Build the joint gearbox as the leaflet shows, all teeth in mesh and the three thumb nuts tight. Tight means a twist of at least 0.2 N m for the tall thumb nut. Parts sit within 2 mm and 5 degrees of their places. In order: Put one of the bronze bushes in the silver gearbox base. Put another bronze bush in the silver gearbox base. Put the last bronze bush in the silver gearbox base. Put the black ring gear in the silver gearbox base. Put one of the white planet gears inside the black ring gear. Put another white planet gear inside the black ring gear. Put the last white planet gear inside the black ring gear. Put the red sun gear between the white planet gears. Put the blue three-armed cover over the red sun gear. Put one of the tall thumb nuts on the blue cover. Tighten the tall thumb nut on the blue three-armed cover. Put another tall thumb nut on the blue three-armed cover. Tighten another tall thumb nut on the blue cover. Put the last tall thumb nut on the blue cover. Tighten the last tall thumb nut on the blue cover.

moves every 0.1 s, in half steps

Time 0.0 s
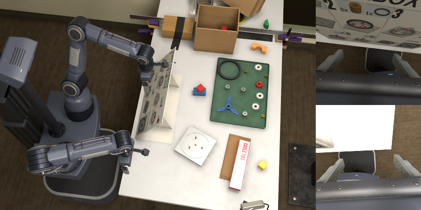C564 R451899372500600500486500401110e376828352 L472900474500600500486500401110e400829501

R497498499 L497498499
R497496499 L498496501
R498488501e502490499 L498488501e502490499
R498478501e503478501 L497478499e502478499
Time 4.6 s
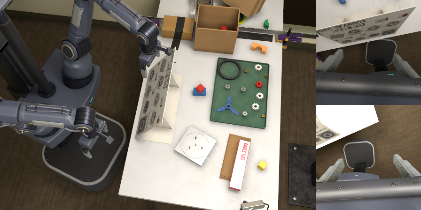C564 R423846373500600500452500412110e348774378 L479846460500600500452500412110e419775511

B488542426
B487544423
B487546420
B487547419
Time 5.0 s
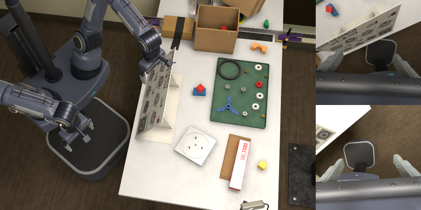C564 R406846379500600500433500426110e334774401 L481846451500600500433500426110e435775514

B487548417
B487549415
B486550413
B486549415
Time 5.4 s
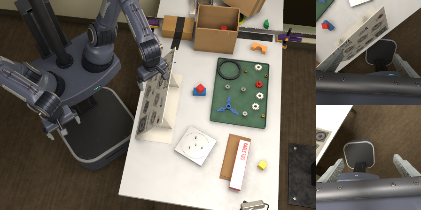C564 R390846390500600500416500446110e326774429 L480846441500600500416500445110e452775513

B487548417
B487549416
B487547418
B487545422
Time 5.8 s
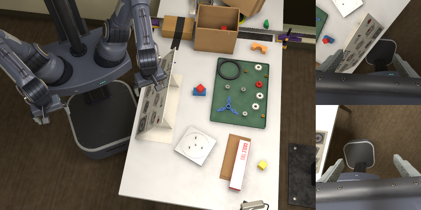C564 R378846404500600500405500468110e325774457 L478846431500600500405500467110e467775508

B488543424
B488542426
B489539432
B489537436
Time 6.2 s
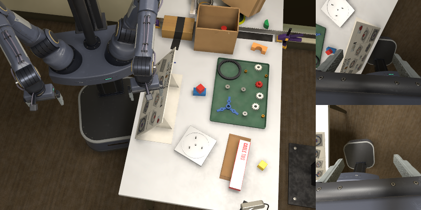C564 R369846418500600500401500489110e330774482 L473846423500600500401500488110e480775501

B490535439
B491530447
B491528451
B492524458
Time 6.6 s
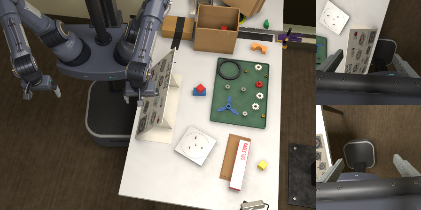C564 R366846429500600500400500505110e337774500 L469846418500600500400500504110e488775493

B494520464
B495517470
B495513477
B496509483
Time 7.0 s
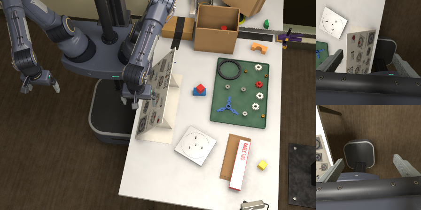C564 R364846435500600500401500513110e342774509 L466846416500600500401500512110e492775489

B498505491
hold
hold
hold
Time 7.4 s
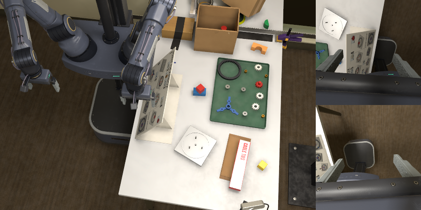C564 R364846436500600500401500514110e343774511 L466846415500600500401500513110e493775488

hold
hold
hold
L512506511500498500460
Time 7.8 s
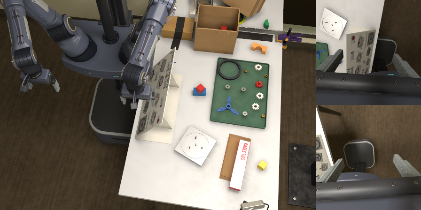C564 R364846436500600500401500514110e343774511 L466846416500600500401500513110e493775488

L526516521500496500460
L548526535500492500460
L563536547500488500460
L572542553500486500460
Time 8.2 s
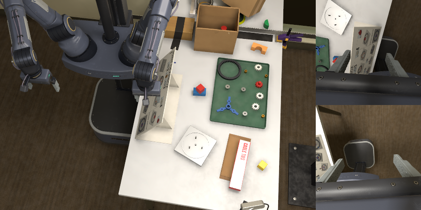C564 R364846436500600500401500514110e343774511 L477853424500600500400500506071e496774495

L577546557500484500460
L580546557500482500460
L577546557500480500469
L578546558500478500500
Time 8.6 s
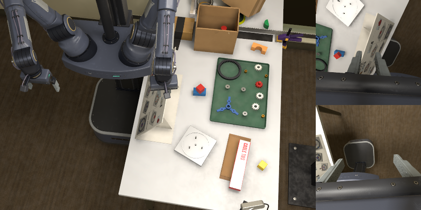C564 R364846436500600500401500514110e343774511 L494864436499600500400500492027e498774506

L577546557499478498500
L576546555499478498500
L577546557500478500500
L578544558500476500500
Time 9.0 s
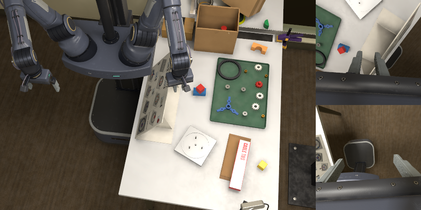C564 R364846436500600500401500514110e343774511 L511874447499600500403499476027e498774512

L578546558502476499500
L580546557502474499500
L577546554500474500500
L577546557499474498500
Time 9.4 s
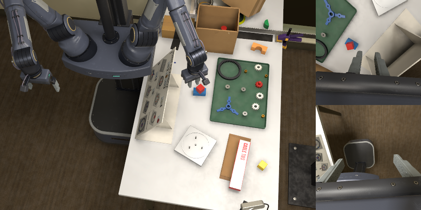C564 R364846436500600500401500514110e343774511 L528884459499600500409499458027e498774510

L578546558499474498500
L578546558499474498500
L579546556502474499500
L580546557502474499500
